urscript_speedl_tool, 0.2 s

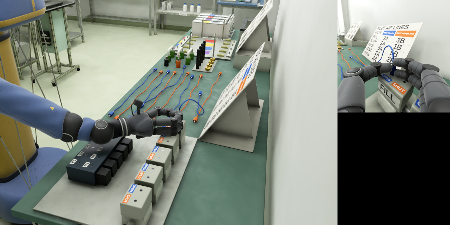R 45 513 884, 91 1 41, 41 -6 -91, 2, tips 0 -15 160, 15 7 161, -15 12 161. Camera 622, 1 49 87, 100 -2 0

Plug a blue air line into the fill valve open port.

speedl(in_tool([0.008, -0.006, 0.004, 0.00, 0.00, 0.00]), a=5)
rq_move(255)
set_thumb([0.000, -0.008, 0.007])
set_index([0.000, 0.013, 0.005])
set_middle([0.000, 0.014, 0.006])
